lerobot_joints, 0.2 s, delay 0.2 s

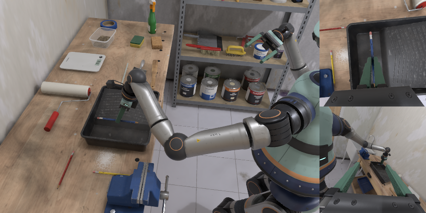R joints 36 29 -4 120 -66 80 -54, 351 -71 307, -6 99 -12, 90 11 42, 80. L joints 60 55 -38 78 -130 98 51, 540 487 101, 25 23 -94, 69 -72 1, 6. Torso joints 354. Camera -200 897 925, 57 -48 -67, -62 -78 4
{"right_j1.pos": 35.8, "right_j2.pos": 29.2, "right_j3.pos": -4.1, "right_j4.pos": 120.2, "right_j5.pos": -66.1, "right_j6.pos": 80.5, "right_j7.pos": -54.1, "right_grip.pos": 100, "left_j1.pos": 59.5, "left_j2.pos": 54.7, "left_j3.pos": -38.2, "left_j4.pos": 77.6, "left_j5.pos": -129.9, "left_j6.pos": 97.8, "left_j7.pos": 50.6, "left_grip.pos": 8, "t1.pos": 354.2}

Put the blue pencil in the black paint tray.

{"right_j1.pos": 35.9, "right_j2.pos": 29.2, "right_j3.pos": -4.1, "right_j4.pos": 120.2, "right_j5.pos": -66.1, "right_j6.pos": 80.5, "right_j7.pos": -54.1, "right_grip.pos": 100, "left_j1.pos": 54.3, "left_j2.pos": 54.3, "left_j3.pos": -39.1, "left_j4.pos": 76.6, "left_j5.pos": -130.8, "left_j6.pos": 91.6, "left_j7.pos": 51.9, "left_grip.pos": 0, "t1.pos": 354.2}
